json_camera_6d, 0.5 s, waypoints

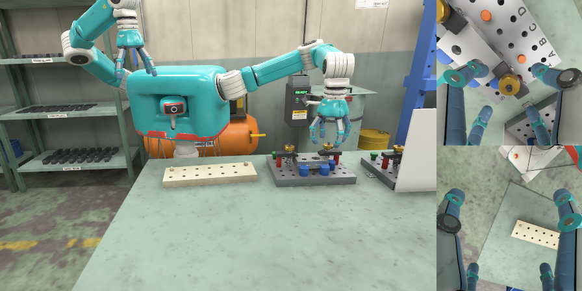R -268 -233 836, 4 93 36, 93 9 -35, 126, tips 0 -73 123, 72 0 123, 0 72 123, -72 0 123. L 339 -20 794, 4 93 36, -9 -36 93, 71, tips 0 43 123, 41 0 124, 0 -41 123, -41 0 123. Base. Camera 395, -4 -93 -36
{"right": {"position": [-0.268, -0.233, 0.836], "rotation": [0.356, -0.354, 0.865, 0.933, 0.094, -0.346], "gripper": 0.126, "thumb": [0.000, -0.073, 0.123], "index": [0.072, 0.000, 0.123], "middle": [0.000, 0.072, 0.123], "ring": [-0.072, 0.000, 0.123]}, "left": {"position": [0.339, -0.020, 0.794], "rotation": [-0.995, 0.070, -0.069, -0.089, -0.359, 0.929], "gripper": 0.071, "thumb": [0.000, 0.043, 0.123], "index": [0.041, 0.000, 0.124], "middle": [0.000, -0.041, 0.123], "ring": [-0.041, 0.000, 0.123]}, "base": [0.000, 0.000, 0.000]}

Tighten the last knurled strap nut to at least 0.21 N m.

{"right": {"position": [-0.268, -0.233, 0.836], "rotation": [0.356, -0.353, 0.865, 0.933, 0.094, -0.346], "gripper": 0.126, "thumb": [0.000, -0.073, 0.123], "index": [0.072, 0.000, 0.123], "middle": [0.000, 0.072, 0.123], "ring": [-0.072, 0.000, 0.123]}, "left": {"position": [0.311, -0.079, 0.817], "rotation": [-0.996, 0.066, -0.060, -0.080, -0.357, 0.931], "gripper": 0.126, "thumb": [0.000, 0.072, 0.123], "index": [0.072, 0.000, 0.123], "middle": [0.000, -0.073, 0.123], "ring": [-0.073, 0.000, 0.123]}, "base": [0.000, 0.000, 0.000]}
